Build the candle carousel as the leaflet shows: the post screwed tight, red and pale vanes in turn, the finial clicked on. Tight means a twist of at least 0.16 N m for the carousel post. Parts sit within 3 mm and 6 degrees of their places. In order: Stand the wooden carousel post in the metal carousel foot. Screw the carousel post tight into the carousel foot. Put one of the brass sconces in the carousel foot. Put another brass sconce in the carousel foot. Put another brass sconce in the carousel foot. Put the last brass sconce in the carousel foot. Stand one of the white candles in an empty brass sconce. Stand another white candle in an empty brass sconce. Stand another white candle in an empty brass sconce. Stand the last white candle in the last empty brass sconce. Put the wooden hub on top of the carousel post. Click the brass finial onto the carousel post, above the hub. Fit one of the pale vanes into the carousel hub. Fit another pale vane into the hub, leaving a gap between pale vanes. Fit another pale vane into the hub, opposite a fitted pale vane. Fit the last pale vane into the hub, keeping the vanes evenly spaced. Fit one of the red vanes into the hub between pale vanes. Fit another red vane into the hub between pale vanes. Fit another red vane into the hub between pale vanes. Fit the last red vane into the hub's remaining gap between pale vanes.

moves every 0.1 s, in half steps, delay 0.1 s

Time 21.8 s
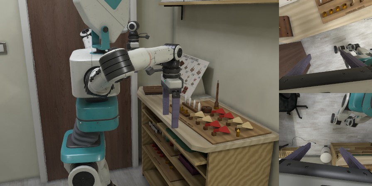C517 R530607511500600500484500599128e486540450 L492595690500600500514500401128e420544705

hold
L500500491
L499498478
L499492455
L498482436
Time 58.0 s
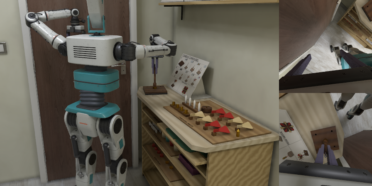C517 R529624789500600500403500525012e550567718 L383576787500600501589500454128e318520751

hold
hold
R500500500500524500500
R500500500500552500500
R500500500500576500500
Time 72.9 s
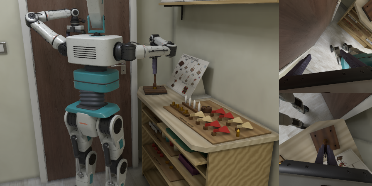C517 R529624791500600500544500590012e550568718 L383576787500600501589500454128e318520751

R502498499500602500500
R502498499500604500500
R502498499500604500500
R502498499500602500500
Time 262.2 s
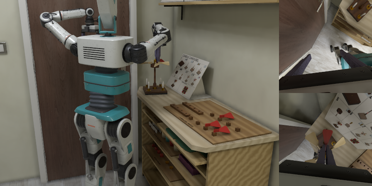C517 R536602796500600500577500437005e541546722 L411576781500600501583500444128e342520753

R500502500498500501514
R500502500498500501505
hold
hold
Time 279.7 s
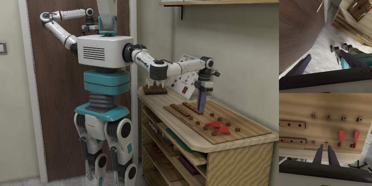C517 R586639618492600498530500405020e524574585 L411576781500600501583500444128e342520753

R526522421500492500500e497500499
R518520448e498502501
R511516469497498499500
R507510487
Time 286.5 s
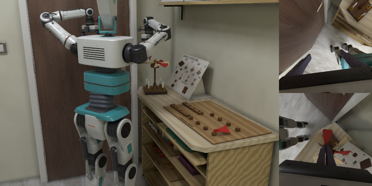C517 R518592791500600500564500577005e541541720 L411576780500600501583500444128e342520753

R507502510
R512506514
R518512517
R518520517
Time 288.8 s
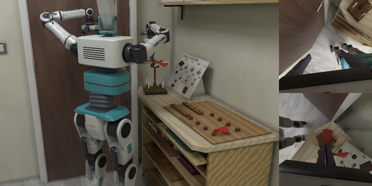C517 R523601796500600500564500577005e539546723 L411576780500600501583500444128e342520753

R500506500
hold
R500502500
hold
hold
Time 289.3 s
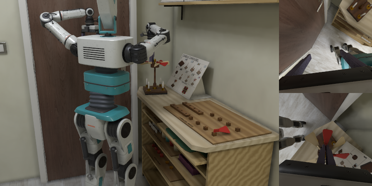C517 R523603796500600500564500577005e540547723 L411576780500600501583500444128e342520753

R500502500500500500515
R500502500500500500505
hold
hold
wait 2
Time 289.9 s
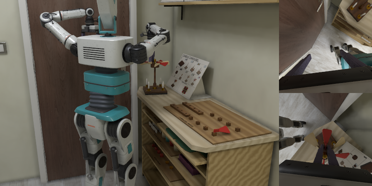C517 R523603796500600500564500577009e540547723 L411576780500600501583500444128e342520753

hold
hold
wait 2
R500486500
R502468499
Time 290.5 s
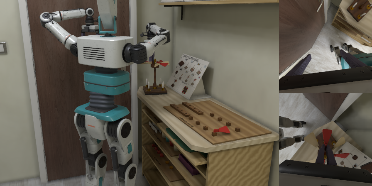C517 R523603796500600500564500577009e540547723 L411576780500600501583500444128e342520753

R504444491
R508432477500500500511
R517438455500504500500
R525456428500508500500
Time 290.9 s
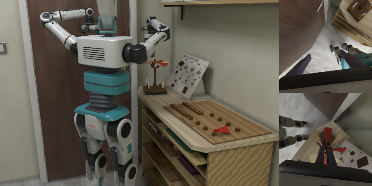C517 R525589791501600500565499576009e542540719 L411576781500600501583500444128e342520753

R533484403498518501500
R537510386499526503500
R539532377497532504500
R541546376496538502500
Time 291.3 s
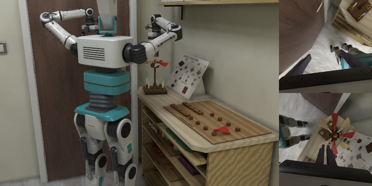C517 R532588771500600501575499566009e557540705 L411576781500600500583500444128e342520753

R540552379496540502500
R540552379496540502500e554528383
R542554378495540503500e542530378
R543554380496540505500e529534376
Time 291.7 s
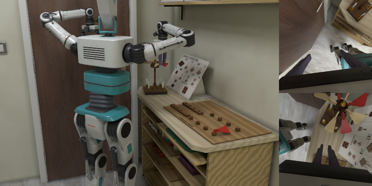C517 R541599744500600501591500541020e572546680 L411576781500600500583500444128e342520753

R543554380497540504500
R541552376496540502500
R541550376496540502500
R539550377495540503500
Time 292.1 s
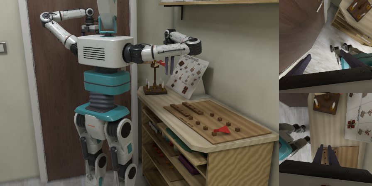C517 R551611718498600500599502512020e577554650 L411576780500600500583500444128e342520753

R540546379494540501500
R538542380496540500500
R540536379496540500500
R542534378496538500500
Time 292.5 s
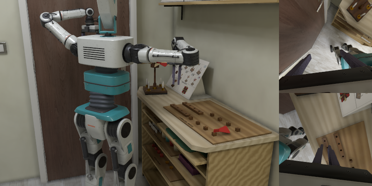C517 R562621688496600499597504478020e563565613 L411576780500600500583500444128e342520753

R543534376496538502500e405534398
R544534373496540502500e401530412
R544532375496540500500e404524431
R546530374495538498500e410516446
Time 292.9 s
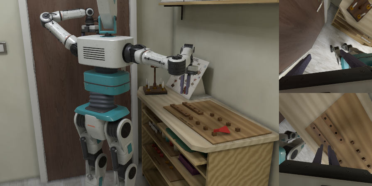C517 R570628663494600499588504453020e547570597 L411576780500600501583500444128e342520753

R544528373496538500500e418508457
R543526371496538500500e430484467
R545522372495538498500
R545520372495540498500
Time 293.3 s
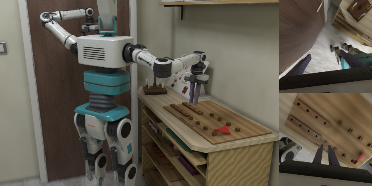C517 R580634635493600498571504429020e529571586 L411576780500600501583500444128e342520753

R545522372496540500500
R547524371496538500500e486502496
R547522375495534498500e498506501
R544518382495528498500e514504504
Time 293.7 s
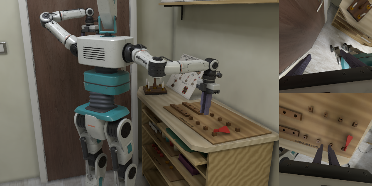C517 R591639603492600498544502410020e523570584 L411576780500600501583500444128e342520753

R539518398496518497500e519502506
R534522419496508497500e522502507
R525520444497504499500e520504508
R515516469
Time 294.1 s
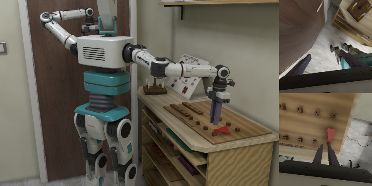C517 R597644585491600498535501406020e527571585 L411576780500600501583500444128e342520753

R510508488
hold
hold
hold
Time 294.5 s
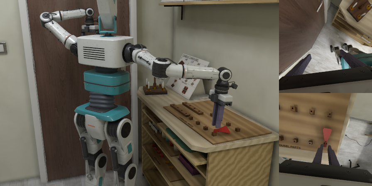C517 R598645583492600497535500406020e527571586 L411576780500600501583500444128e342520753

hold
R503502501
R504504503
R505508504
R502512504
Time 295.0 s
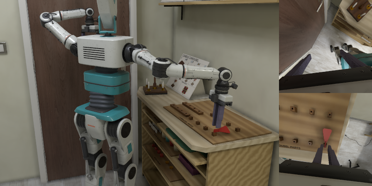C517 R598645583492600497535500406020e528571586 L411576780500600501583500444128e342520753

R501518502
R499522503
R499520503
R498516501501500497500
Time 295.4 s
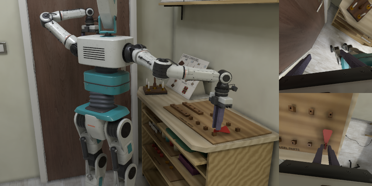C517 R599650584492600497535500406020e528572586 L411576780500600501583500444128e342520753

R500510500
R500504500500500500500
hold
hold
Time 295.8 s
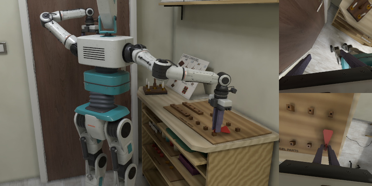C517 R599652584493600497535500406020e528573586 L411576780500600501583500444128e342520753

R499500498500500500480
hold
hold
hold
hold
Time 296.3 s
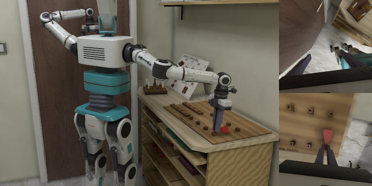C517 R599652584493600497535500406005e528573586 L411576780500600501583500444128e342520753

hold
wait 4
R499500503
hold
hold
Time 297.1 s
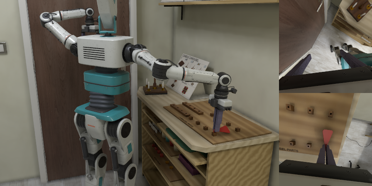C517 R599652584493600497535500406005e528573586 L411576780500600501583500444128e342520753

R502484504
R502468504
R501456506e499490498
R499454512e492492498
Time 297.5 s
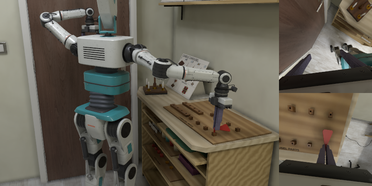C517 R599648584493600497535500406005e528571586 L411576780500600501583500444128e342520753

R488462533500498500500e488492495
R477472564500494500500e483494493
R468476594498482501500e484494495
R462476613499468503500e492494498
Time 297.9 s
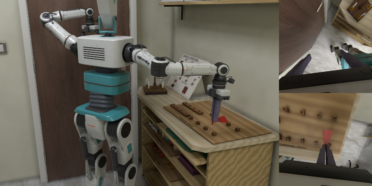C517 R596640592494600497537499407005e525570585 L411576780500600501583501444128e342520753

R459478619502452504500e503494501
R459478619502438504500e514494504
R461478618502432504500e523496508
R461476618502430504500e536494513
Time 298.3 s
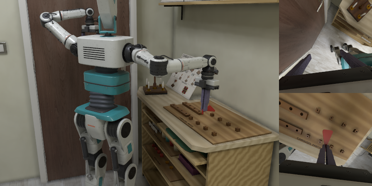C517 R588635618495600493567499426005e525568585 L411576780500600501583501444128e342520753

R461476618502428504500e547496520
R461476618500428504500e560498527
R461474618502430504500e572496537
R459472619502430504500e580496548
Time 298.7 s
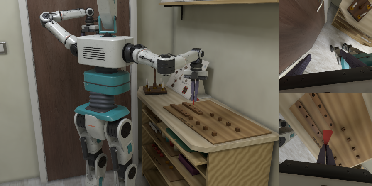C517 R579629644497600491596500471005e535567589 L411576780500600501583501444128e342520753

R458470617502428504500e586494561
R459470615502428504500e589492575
R460470612502430504500
R459466610502430504500
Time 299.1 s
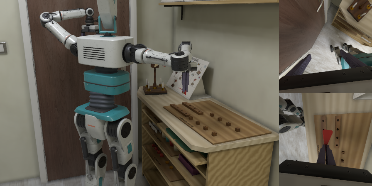C517 R569623670501600490597502525005e554566602 L411576780500600501583500444128e342520753

R459460610502430504500
R461456611502430504500
R465456614502432504500
R464458612502432504500e541472628
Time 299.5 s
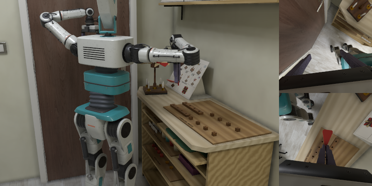C517 R559614694504600492570503571005e571562626 L411576780500600501583501444128e342520753

R463454610502430504500e527468624
R464448607502430504500e514468617
R463448610502430504500e500456615
R462450613502430504500e486438607
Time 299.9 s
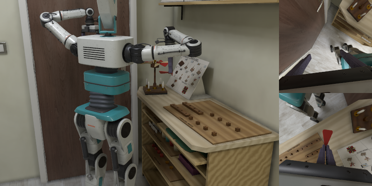C517 R550603718505600494524505597005e577555655 L411576780500600501583501444128e342520753

R461450611505430504500e476436599
R462452608505430504500e468444589
R464456607505430504500e463460592
R461462609505432504500e456464591
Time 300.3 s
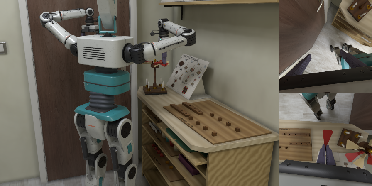C517 R540591745503600498464503593005e570540683 L411576780500600501583501444128e342520753

R459474615504438503500e445468593
R461486618504446503500e440482595
R465508605504462503500
R473530582504478500500
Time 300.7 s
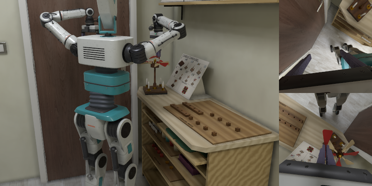C517 R531586769500600499427501569005e556536704 L411576780500600501583501444128e342520753

R486532550
R493524526503498501500
R499514512
hold
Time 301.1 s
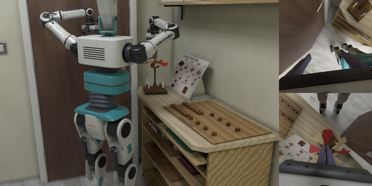C517 R527591779500600501423500563005e553539709 L411576780500600501583500444128e342520753

hold
hold
hold
R497500504
R492502506
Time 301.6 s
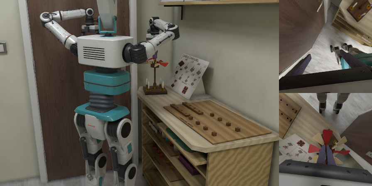C517 R527592780500600501423499564005e552539710 L411576780500600501583500444128e342520753

R485506510499498498500
R482512514
R484520513
R490524510
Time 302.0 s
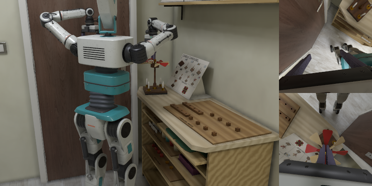C517 R524595782501600501422500563005e550540713 L411576781500600501583500444128e342520753

R494522506500498500500
R496516502
R497508499
hold
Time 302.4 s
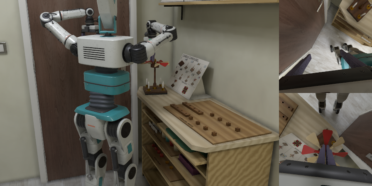C517 R523598783501600501422500562005e550542713 L411576780500600501583500444128e342520753

R500500500
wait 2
R500502500
R501506502501500502500
R501510502
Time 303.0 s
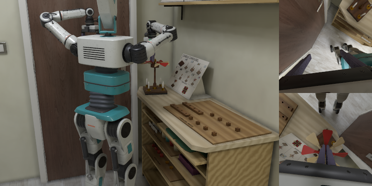C517 R523598783501600501422500562005e550542713 L411576780500600501583500444128e342520753

R501512502
R500510500
R500508500
hold
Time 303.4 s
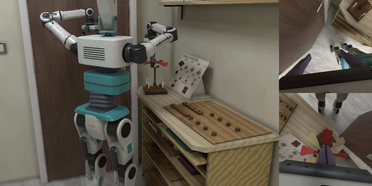C517 R523601783500600501422499562005e551543713 L411576780500600501583500444128e342520753

hold
hold
R500506500
R500512500
